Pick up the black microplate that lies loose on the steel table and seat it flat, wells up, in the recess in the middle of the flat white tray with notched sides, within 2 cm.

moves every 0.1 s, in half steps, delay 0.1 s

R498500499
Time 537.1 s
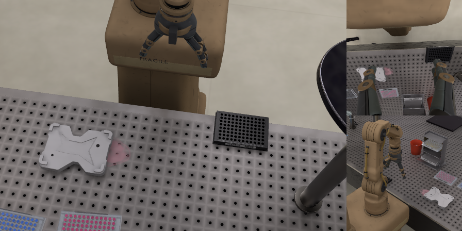C560 R504664375500600500599500486106t500437622i510562623m490562623e494583422

Rt500497499i500503499m500503499
Rt500489494i500512494m500512494
Rt500479486i500522486m500522486
Rt500475480i500526480m500526480
Rt500479482i500521482m500521482
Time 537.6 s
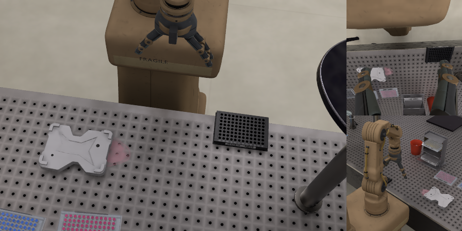C560 R504664376500600500599500487106t500423614i510576616m490576616e494583422

hold
hold
hold
R500502496t500499500i500502498m500502498
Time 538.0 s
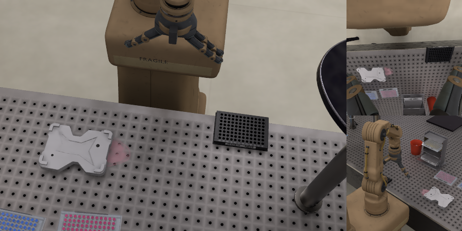C560 R504664376500600500599500486106t500407600i510591604m490591604e494583422

R517510489t500505505i500498502m500498502
R535522481
R556534472
R572542468t500500499i500497502m500497502
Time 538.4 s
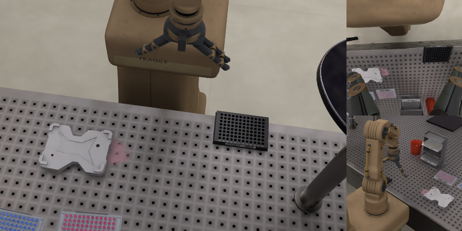C560 R510667373499600500599501486106t500413606i510589606m490589606e495583418

R577546467i500497503m500497503
R576546469t500497497i500496503m500496503
R577552467t500499499i500498502m500498502
R576558465t500508507i500492506m500492506
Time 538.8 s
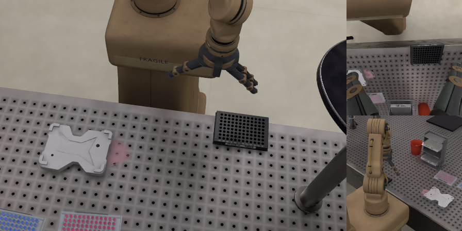C560 R527677366499600500599502486106t500411604i510585609m490585609e505589405

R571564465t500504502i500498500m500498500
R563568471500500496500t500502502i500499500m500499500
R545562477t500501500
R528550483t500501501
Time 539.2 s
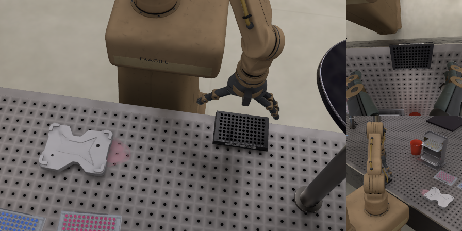C560 R542692359499600501599501486106t500415607i510582611m490582611e516600394

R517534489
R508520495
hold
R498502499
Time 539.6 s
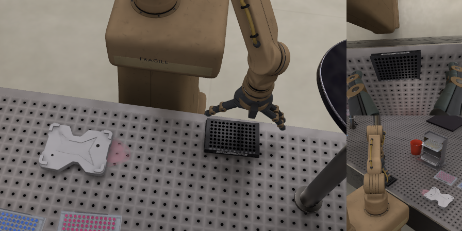C560 R545698357500600501599500486106t500416608i510583610m490583610e520607390

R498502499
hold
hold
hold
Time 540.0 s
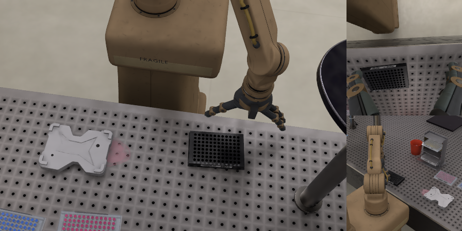C560 R545699357500600500599500486106t500417609i510583610m490583610e520607390

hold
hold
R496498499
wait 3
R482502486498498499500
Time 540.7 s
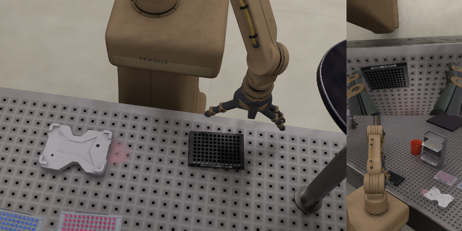C560 R545698357500600500599500486106t500417609i510583610m490583610e520607390

R466504472498494499500
R454508463500492500500
R449514459500492500500
R449524459500492500500
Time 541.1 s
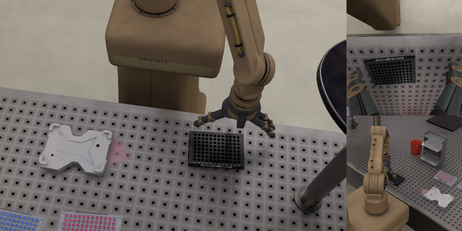C560 R538700351501600500600499491106t500417609i510583610m490583610e517608387

R452536462500494500500
R469536475
R485530488497498501500
R493520495
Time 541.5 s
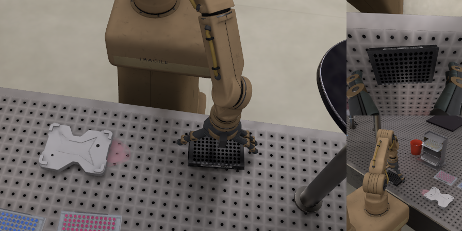C560 R530706345501600501600499494106t500417609i510583610m490583610e513614381

R497512497
hold
hold
hold
Rt500506505i500495504m500495504
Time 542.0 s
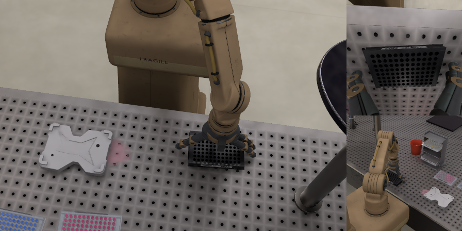C560 R529709344501600500600499495106t500417609i510583610m490583610e513616380

Rt500511509i500489508m500489508
Rt500512509i500489508m500489508
Rt500513508
Rt500515506i500491505m500491505
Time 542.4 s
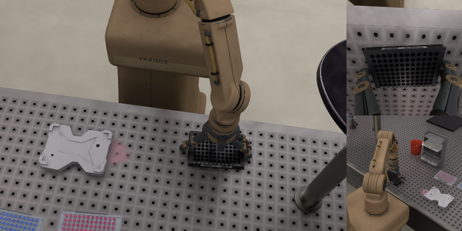C560 R529709344501600500600499495106t500427617i510574617m490574617e513616380

Rt500513505i500487506m500487506
Rt500504502i500495502m500495502
Rt500506503i500491504m500492504
Rt500513506i500488505m500488505
Rt500517507i500487506m500486506
R498498499i500487505m500487505
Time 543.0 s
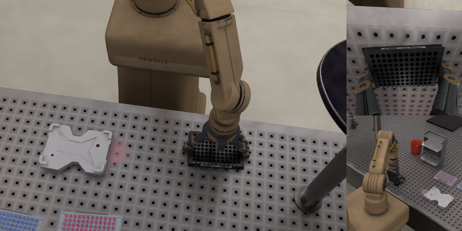C560 R529709344501600499600499495106t500431619i510569619m490569620e513616380

R498492499
R498480499
R496470499
R496466499
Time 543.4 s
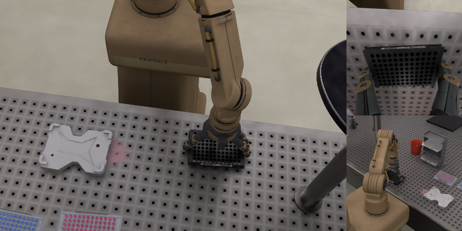C560 R529706344501600500600499495106t500432619i510569620m490569620e513615381

R498468499
R498478499
hold
hold
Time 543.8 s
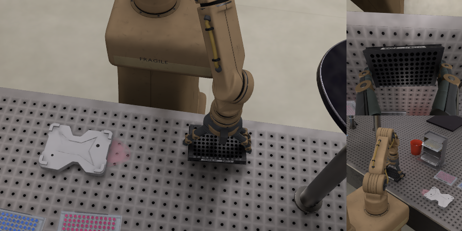C560 R529701344501600499600499495106t500431619i510568620m490568620e512611383

hold
R478492500
R453482499498502499500
R428480498498504499500
R408482499498504499500
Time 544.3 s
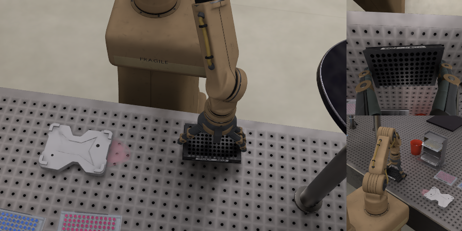C560 R524699344501600499600499494106t500431619i510568620m490568620e509608383

R397484499498502499500
R396484498498502499500
R396488498497504501500
R396492498497504501500
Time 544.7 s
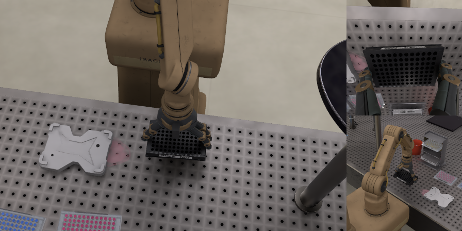C560 R504695343503600497600497492106t500431619i510568620m490568620e497603385

R394494498497504501500
R391494499
R389496498497502501500
R390500496497504501500
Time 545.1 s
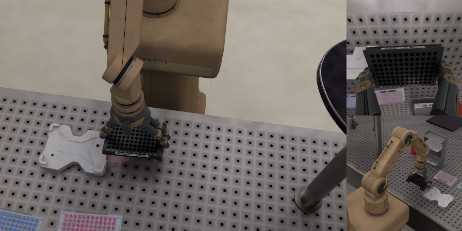C560 R481693343503600495599496489106t500431619i510568620m490568620e485602386

R391504494497504501500
R397512495497504501500
R420524497t500518506i500489504m500489504
R446532496
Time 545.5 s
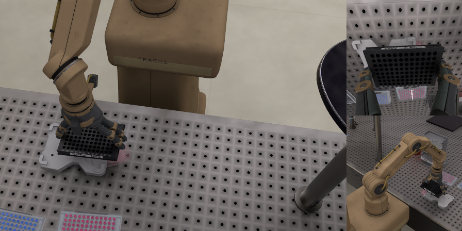C560 R458694342504600493599495487106t500431619i510568620m490568620e473606386

R471528497
R489520500
Rt500516506i500487506m500487506
R499504502
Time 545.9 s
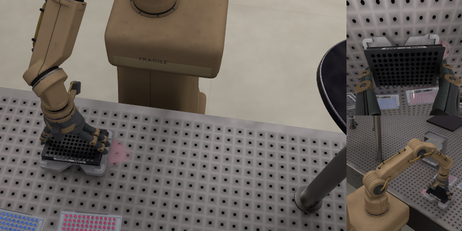C560 R451700342504600493599495487106t500433620i510569619m490569619e469612384

hold
hold
hold
R498504499
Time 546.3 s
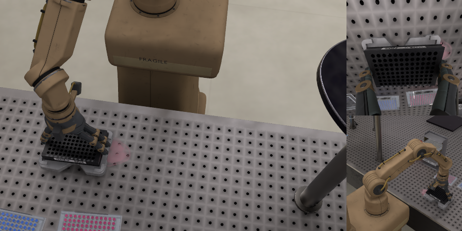C560 R451701342503600493599496487106t500432620i510569619m490569620e469612384

R497510501
R497510501500498500500
R496506500
R493504502
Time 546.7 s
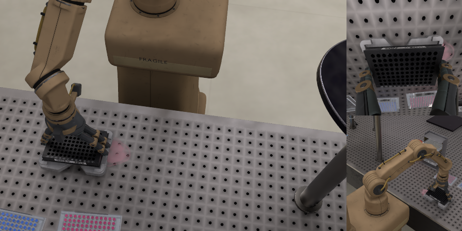C560 R451702342503600493599496487106t500432620i510569619m490569620e468613384

R493504502499500502500
R496504500500502504500
R498504499502500507500
R499504502
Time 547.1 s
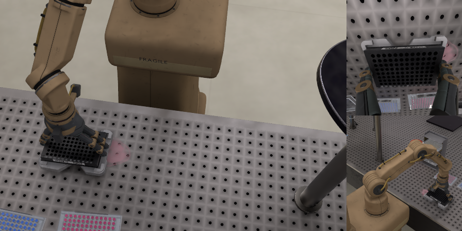C560 R450703343502600493599498487106t500433620i510569619m490569620e468613383

R500504504501500503500
R499506502506500500500
R500508500511500498500
hold
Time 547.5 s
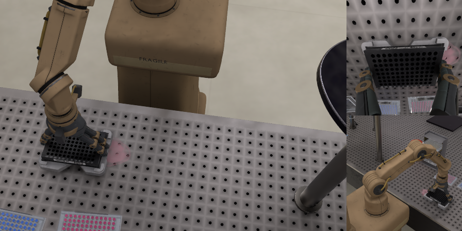C560 R450704343499600495599500487106t500432620i510569619m490569619e469614383

R499504497503500499500
hold
R498502499
Rt500512505i500490504m500491504
Rt500504502i500497502m500497502
R499502497t500499500i500501500m500501500
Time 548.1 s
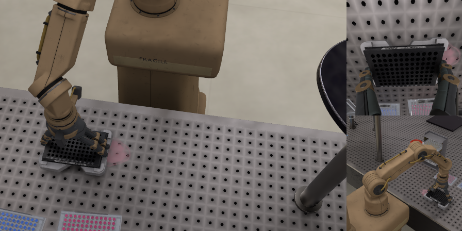C560 R450705343500600499599500487106t500432619i510570619m490570619e469616382

Rt500499499i500501499m500501499
R498502499t500499499i500501499m500501499
Rt500498498i500502498m500502498
R500500500t500494496i500505496m500505496
R498488499t500492494i500507495m500507495
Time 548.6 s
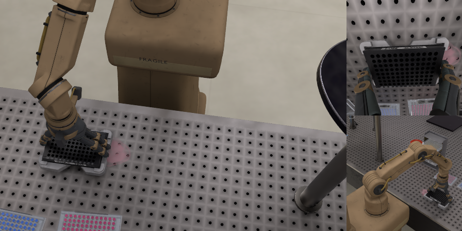C560 R450705343500600499599500487106t500430618i510572618m490572618e469616382

R498470499i500505496m500505496
R498442499t500496497
R498422499
R499420502
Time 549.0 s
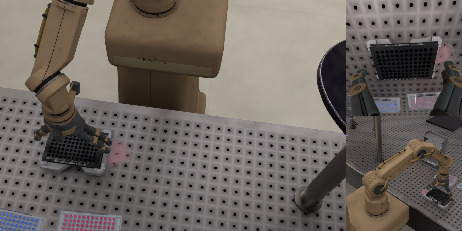C560 R450698343500600499599500487106t500422613i510577614m490577614e470612383

R499430502
R499450502
R499468502
hold
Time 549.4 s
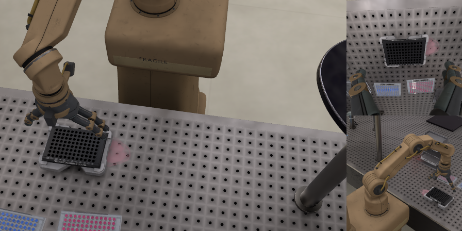C560 R450683343500600499599500487106t500421612i510578613m490578613e472605387

R498496499
hold
hold
hold
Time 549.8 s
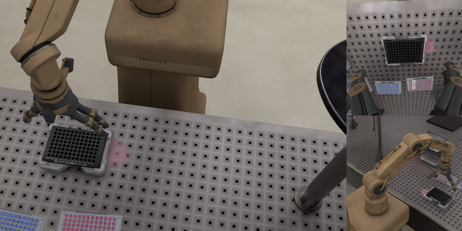C560 R450681343500600499599500487106t500421612i510578613m490578613e472604388

hold
hold
hold
hold
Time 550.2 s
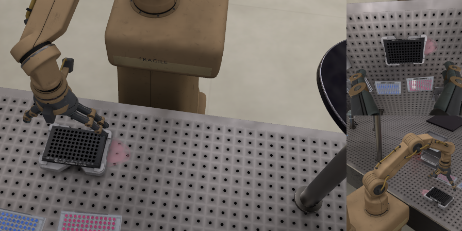C560 R450681343500600499599500487106t500421612i510578613m490578613e472604388

hold
hold
hold
hold
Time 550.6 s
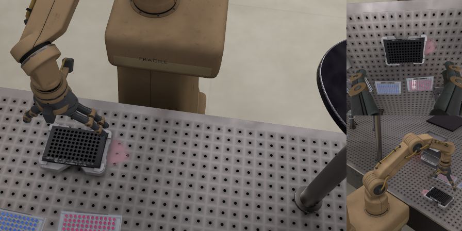C560 R450681343500600499599500487106t500421612i510578613m490578613e472604388

done
